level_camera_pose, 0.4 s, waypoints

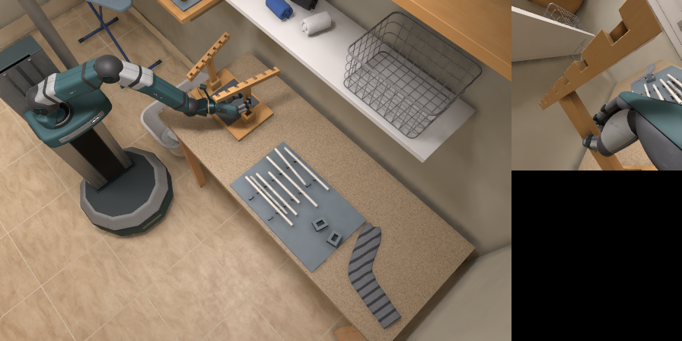R -73 1333 936, 74 17 65, 67 -5 -74, 12, tips 16 30 125, 21 58 125, 4 57 125. Base. Camera 1531, -2 91 41, 100 3 0
R482833484574517565567495426012t500500500i500500500m500500500 B500500500

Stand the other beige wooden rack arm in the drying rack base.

R482834482575515565566499425000t501519494i499488495m501494498 B501500500
